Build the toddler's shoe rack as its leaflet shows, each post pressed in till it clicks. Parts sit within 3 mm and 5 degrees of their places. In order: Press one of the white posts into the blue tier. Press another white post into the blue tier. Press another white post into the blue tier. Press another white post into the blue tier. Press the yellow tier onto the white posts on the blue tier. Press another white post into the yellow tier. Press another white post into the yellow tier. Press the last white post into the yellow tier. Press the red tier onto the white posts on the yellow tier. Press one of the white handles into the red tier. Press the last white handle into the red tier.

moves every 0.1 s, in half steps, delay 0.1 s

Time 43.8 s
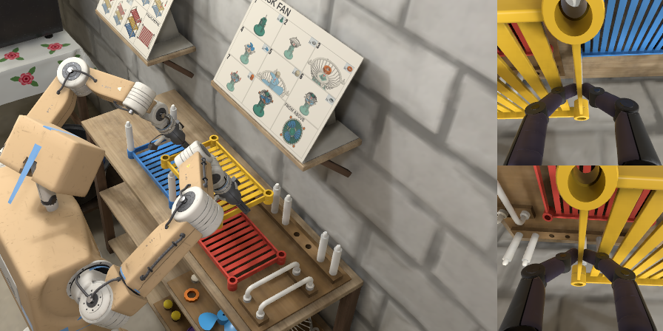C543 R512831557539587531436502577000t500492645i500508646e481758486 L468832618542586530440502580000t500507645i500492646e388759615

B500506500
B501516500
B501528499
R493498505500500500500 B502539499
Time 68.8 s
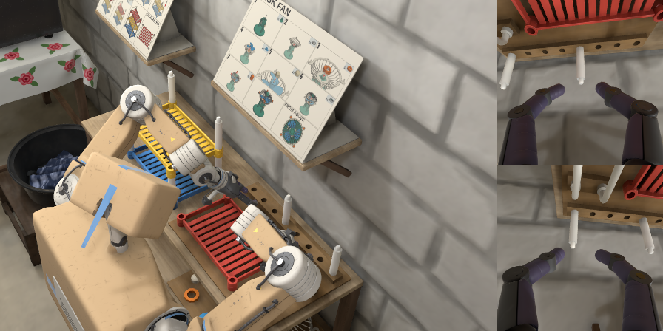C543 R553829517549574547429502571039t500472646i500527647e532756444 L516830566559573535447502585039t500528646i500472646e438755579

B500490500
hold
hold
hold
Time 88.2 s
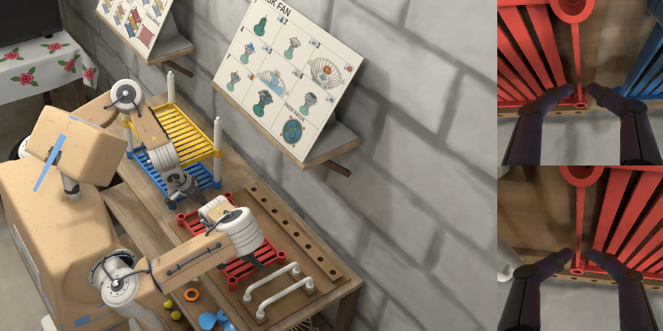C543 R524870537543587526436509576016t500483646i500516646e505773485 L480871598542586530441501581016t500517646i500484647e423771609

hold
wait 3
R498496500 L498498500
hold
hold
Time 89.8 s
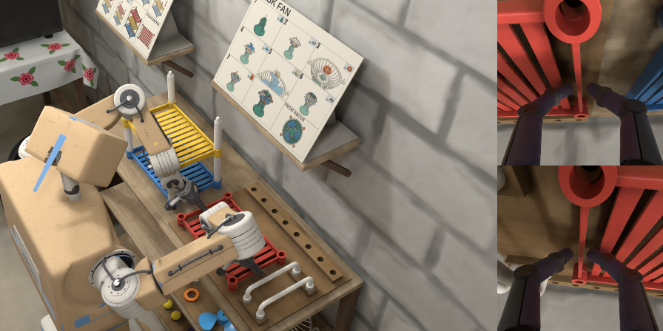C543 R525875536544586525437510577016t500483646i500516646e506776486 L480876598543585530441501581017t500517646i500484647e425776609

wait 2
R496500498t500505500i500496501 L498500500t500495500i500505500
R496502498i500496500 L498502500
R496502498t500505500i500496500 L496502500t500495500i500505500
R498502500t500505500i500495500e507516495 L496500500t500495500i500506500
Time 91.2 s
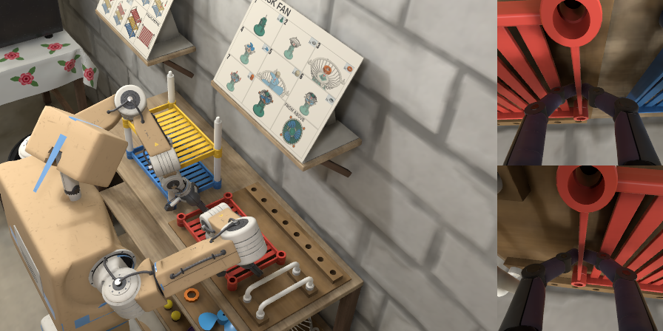C543 R524876536544586525437510577000t500493645i500509645e508780485 L480877598543585530441501581000t500507645i500491646e425776610

R498482498t500512494 L498480500
R498474498 L498472500
R498468498 L496468500
R500464498 L496468498
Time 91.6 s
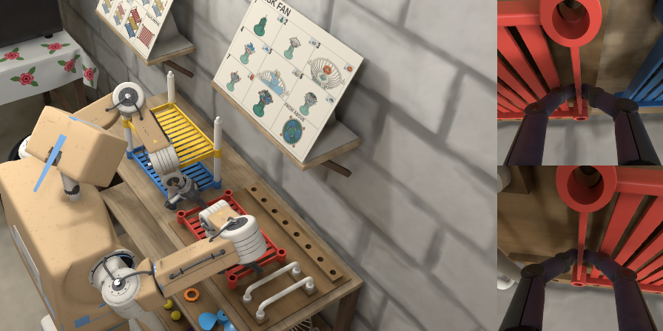C543 R524872536544586525437509577000t500492645i500509645e507777484 L480873598543585530441502581000t500506645i500491646e424774610

R498476498 L496478498
Rt500514493i500477489
Rt500517491i500473485
Rt500520488i500469481
R498492498t500525485i500464476 L498492500
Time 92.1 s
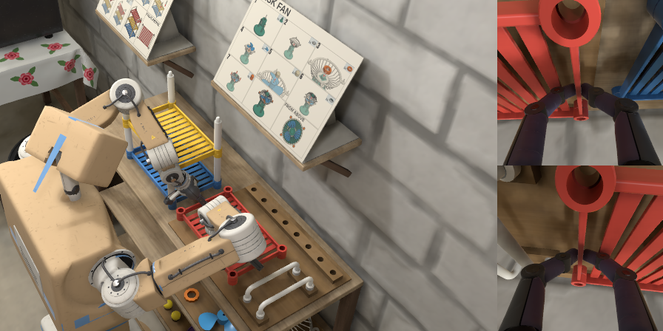C543 R524868536544586525437510577000t500492645i500509646e507775483 L480870598543585530441501581000t500506645i500491646e423771610

R500468498t500527483i500461472 L498468498e492478497
R500440496t500528482i500459470 L498440496e481458496
R500414496 L496416497e471446497
R500398496t500525484i500463474 L494400501e464442498
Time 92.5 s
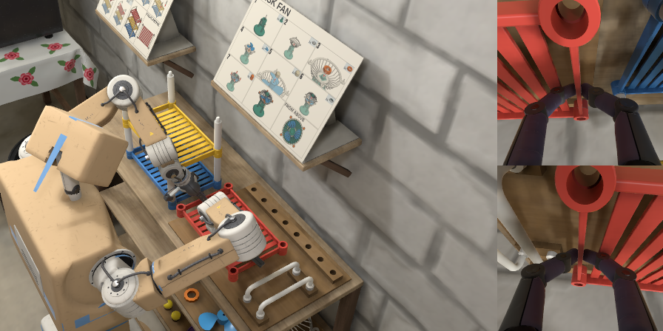C543 R525862536544586525437509577000t500493645i500508645e506770481 L480863597543585530441502581000t500506645i500491646e421766609

R502388498t500528482i500460470 L496388502e457438495
R500386500500500500500 L496388500500498502500e459442491
R502386500t500527482e458432473 L496388502e458448489
R502392498e455436477 L497390504e458454487
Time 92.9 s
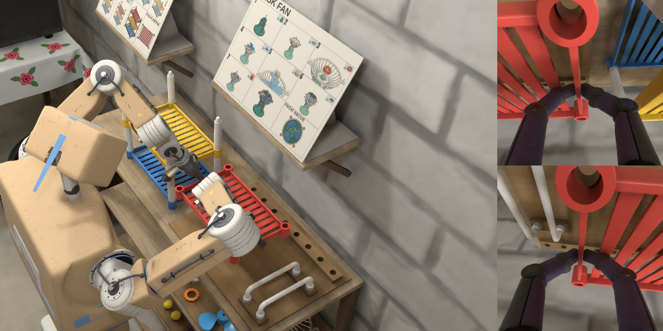C543 R525837536544586526436509577000t500493645i500509645e498753472 L480838597543585530441502580000t500506645i500491646e410750607

R502390500e458450483 L497386506e460456483
R499388506e453450492 L495384511e461458478
R488394518e441450509 L486392522
R474396531e437456528 L472398538
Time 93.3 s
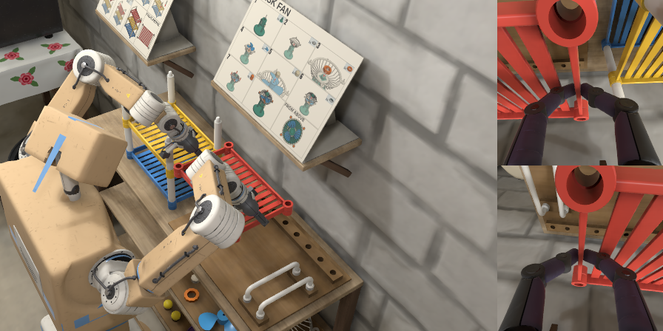C543 R525817536543586526436509577000t500493645i500509645e491745469 L479818598543586530441502580000t500506644i500491646e403743604

R460412553e438468552 L459414559
R452432566 L452436572500498500500
R457450564500498498500 L454454568
R469468546 L464468549
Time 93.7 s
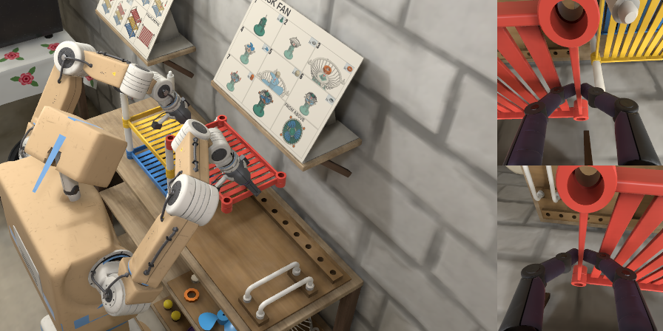C543 R516798549543586526436509577000t500493645i500509645e475737481 L471799610543586529440502580000t500506644i500491646e388737609

R486480522e471496528 L479480525
hold
L498496500
hold
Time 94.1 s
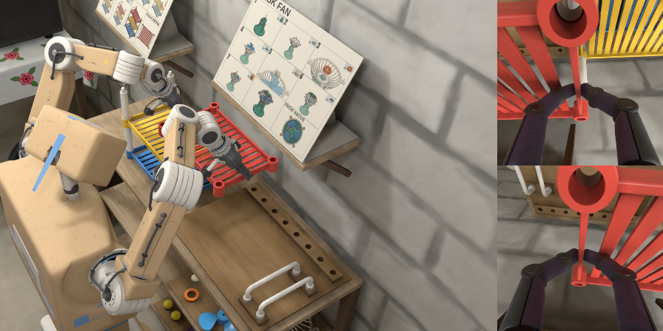C543 R513794554543586526436509576000t500493645i500509645e471736484 L468796615543586529440502580000t500506644i500491646e385737610

hold
B500506500
B501516500
B501527500
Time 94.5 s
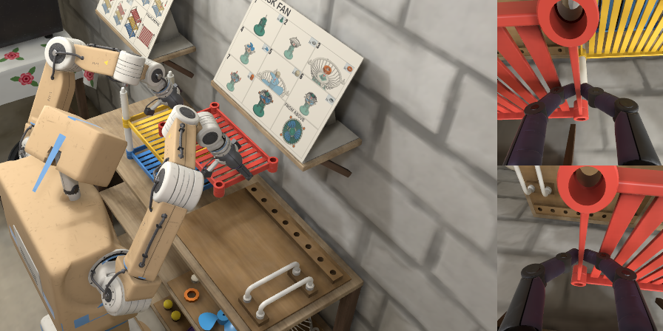C543 R513795554543586527435509576000t500493645i500509645e471736485 L468796615542586530440502580000t500506644i500491647e385737610

R497498504 B501538500
R496498502 B501548499
B501556499
B501562500
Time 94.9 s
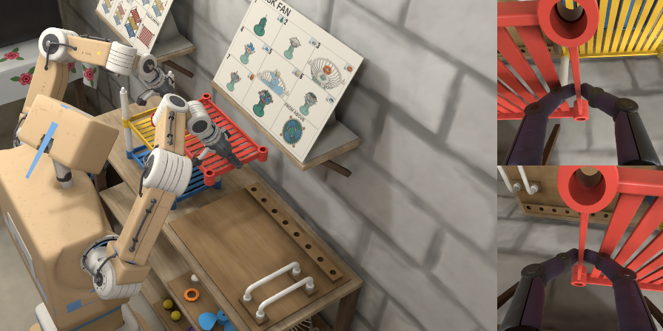C543 R505795567543586527435509576000t500493645i500509645e462736498 L459796628542586530440502580000t500506644i500491646e377737624

B501566500
B501566500
Lt500473483 B502567500
B502563500
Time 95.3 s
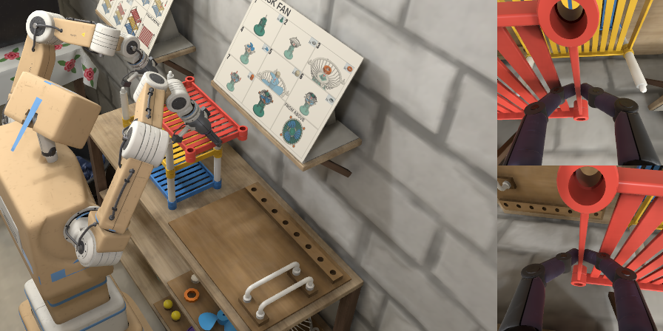C543 R490794590543586527436509576000t500493645i500509645e448736521 L444796652542586529440502580000t500506644i500491646e362737646

B501558500
B501550500
B501542499
B500530500
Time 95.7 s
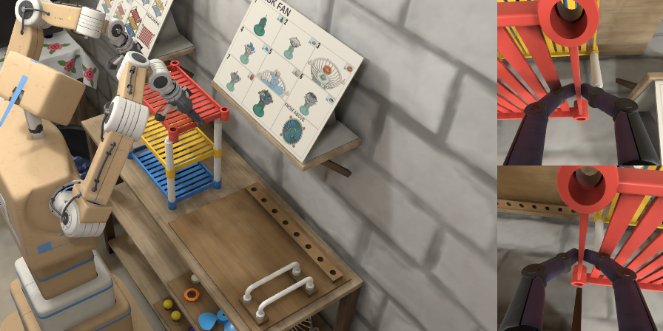C543 R476794612544586527436509576000t500493645i500509645e435736541 L431796673542586529440502580000t500506645i500491647e349737667

B500519500
hold
hold
hold
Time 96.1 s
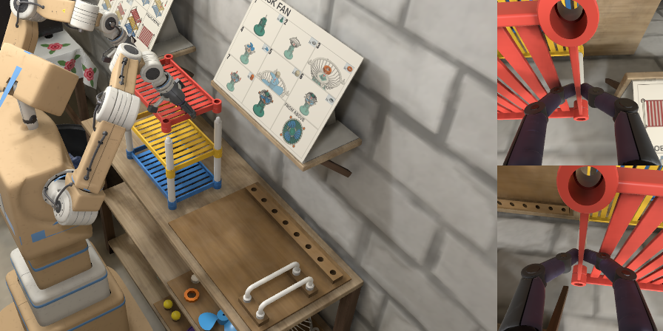C543 R471794619544586527436509576000t500493645i500509645e430736549 L426796680543586529440502580000t500506645i500491647e344737675

Rt500526483i500459469
hold
hold
hold
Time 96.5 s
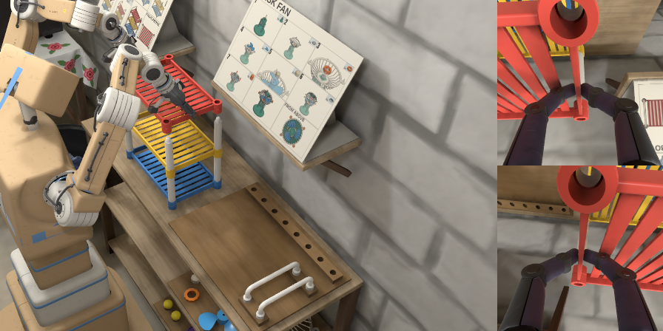C543 R472794619543586527436509576000t500493645i500509645e430736549 L427796680542586529440502580000t500506645i500491647e344737675

R500500496500500500500 L500500496500500500500
R500514496 L500514496
R502528496502498500500 L498526496
R502522496 L498520496
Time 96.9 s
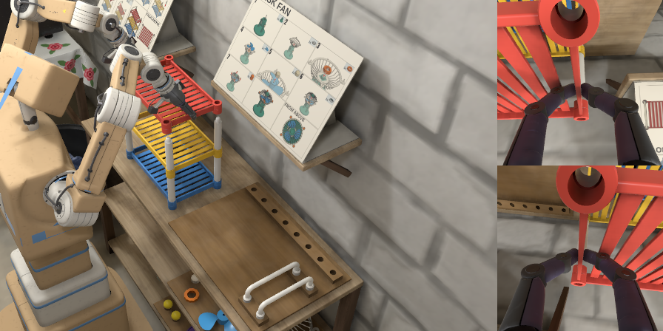C543 R472796618543586527436509576000t500493645i500508645e430736549 L427797680543586529441502580000t500506645i500491646e344738676

R500506496
hold
hold
R500500498 L500500500
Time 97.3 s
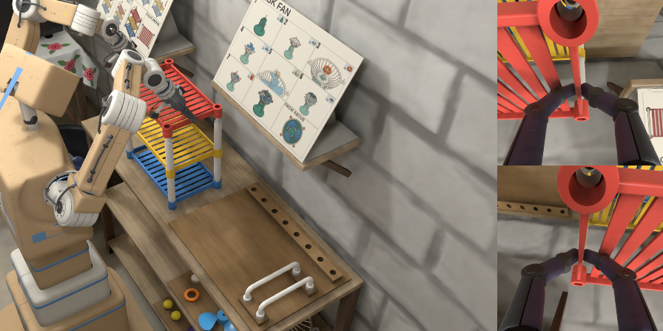C543 R472799618543586528435508576000t500493645i500508645e433737548 L427800679543586529441502580000t500506645i500491646e345738677

R502506498500500502500 L502504502
R502508498 L502506500500500502500
R500508498 L500508498
R498512498 L498512496500500500500
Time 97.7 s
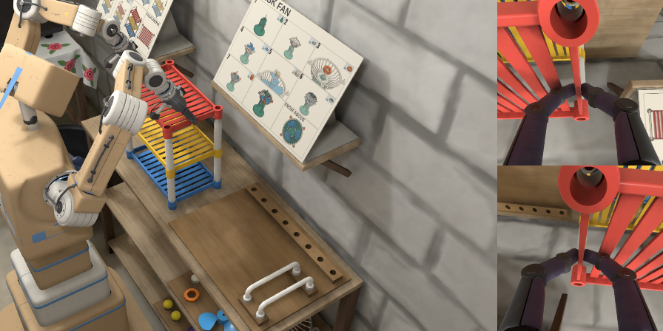C543 R472800619542586528435508576000t500493645i500508645e434738548 L427801680542586529441502580000t500506645i500491646e346739677

R498516498 L496514498
R498512498t500524485i500461471 L496512498
R500508496t500520489i500467478 L498506498
Rt500519490i500468479 L498502498
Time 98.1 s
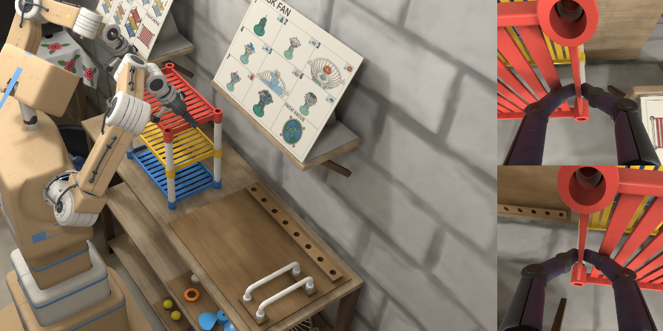C543 R472804619542586528435508576000t500493645i500508645e435739548 L427805680542586529441502580000t500506645i500491646e346740679

Rt500514493i500474485
Rt500517491i500470482
Rt500520489i500467478
Rt500517491i500472483 Lt500479488i500536477
R500498496t500506498i500490496 L498498496500500500500t500493496i500514494
Rt500499500i500501500 L500498496t500501500i500499500
Rt500497500i500503500 Lt500503500i500497500
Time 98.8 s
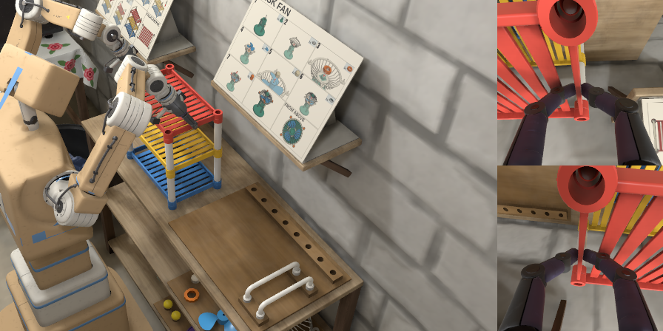C543 R472805619542586528435508576001t500492646i500509646e436739548 L427806680542586529441502581001t500507645i500490647e346740679

Rt500495500i500504500 L500496498t500504500i500495500
R498496498t500493500i500505500 Lt500507500i500495499
R498494498t500495500i500506500 L500494498
R498494498 L500492498t500504501i500498500
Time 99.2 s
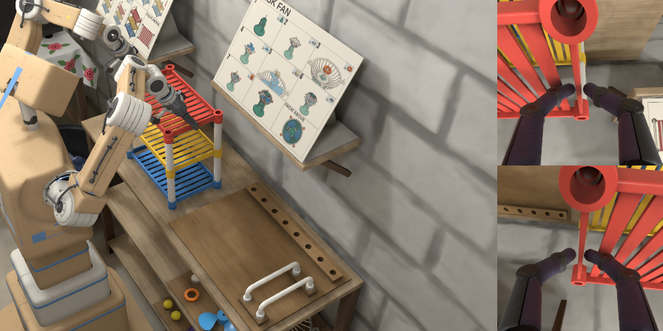C543 R472804619542586528435508576011t500485646i500513646e436739548 L427805680542586529441502580012t500514645i500485647e346740679

R498490498i500504501 L500488496
R498470496504500502500i500503501 L499470492498500498500
R496452497510502503500i500500501 L500452486497500494500
R494456497521504504500i500499500 L511454471492498485500
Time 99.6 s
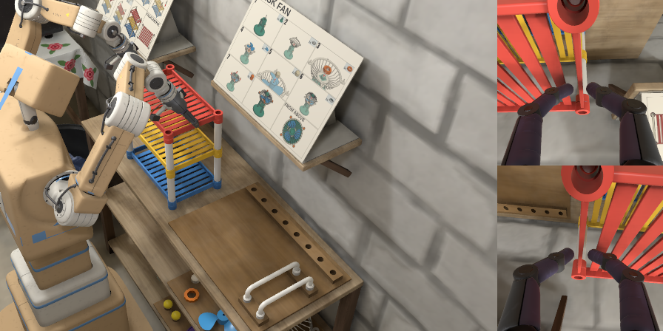C543 R472799619542586531435504576017t500484646i500518647e435737546 L428799679544586528441504580016t500516646i500484647e345739677

R494472499529506507500i500498500 L521468457485496478500
R494484503533506508500 L527480454483494472500e490506515
R494488503535504508500 L529486454482494470500
R490490503535504508500e536514447 L527488453482494470500
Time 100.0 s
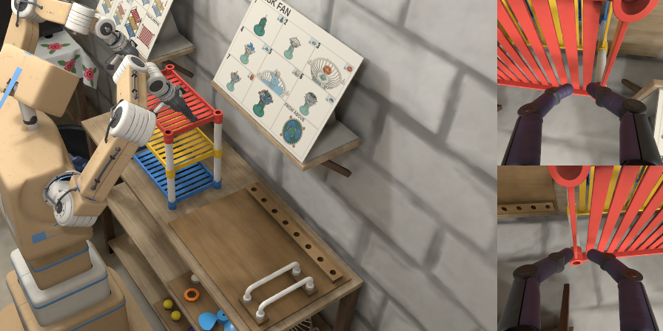C543 R471795620539578548439483577016t500484646i500516647e442739535 L434794669559579520440525576016t500516646i500484647e343740680

R488492503535506510500e531516452 L527490453483494472500
R490492503535506510500 L529492452483496472500
R492492501535504508500 L529496452483496472500
R492492503535504508500 L529496454480496470500
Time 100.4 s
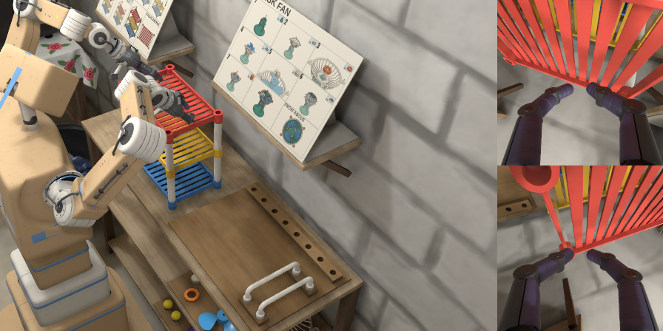C543 R469794622537568564443462573015t500484646i500516647e446741527 L440792660571569514444544570016t500516646i500484647e343741682

R490492503533504508500 L527494456482494470500
R490492503533506508500 L527494454483494472500
R492492503533506508500 L525496453483496472500
R492492503529504509500 L519496459485498476500e520506496
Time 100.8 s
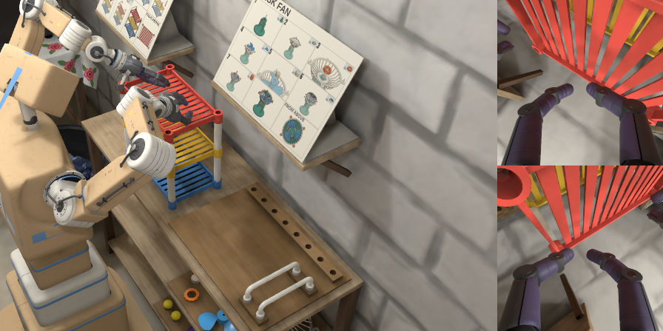C543 R467792624537550578450440562015t500484646i500516647e453748519 L448790649585552509454566559016t500516646i500484647e349744683

R492494503523502505500 L513494472490498481500
R494496503512500503500 L504494485495498489500
hold
hold
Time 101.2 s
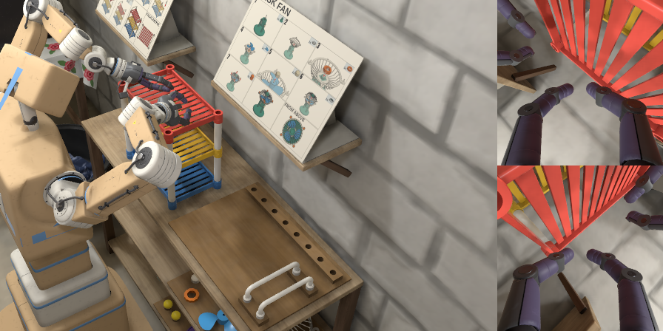C543 R467791625536543583452432556015t500484646i500516647e455750517 L451789645589545508459573555016t500516646i500484647e350744682

hold
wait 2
R496498500 L496498500
R494498501
hold
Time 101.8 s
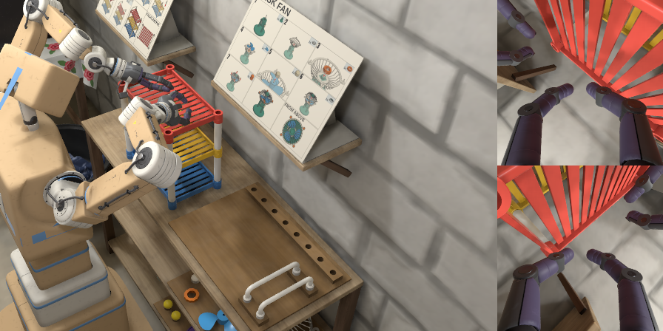C543 R467792625536543583452432556015t500484646i500516647e456751517 L450790645589545508459572555016t500516646i500484647e350744682

hold
hold
B500499500
B500493500
B499486500
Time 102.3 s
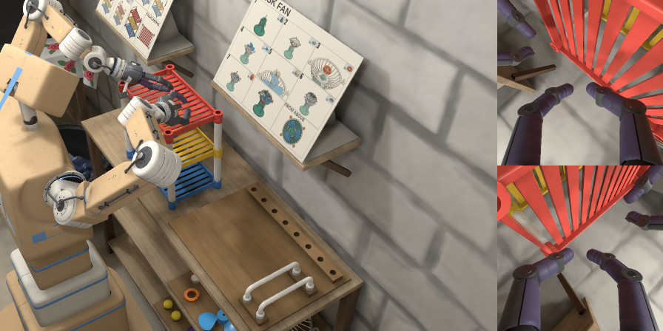C543 R466792625536543583452432556015t500484646i500516647e456750516 L450790645589545508459573555016t500516646i500484647e351744681

B499478500
B499470500
B498463499
B498457499
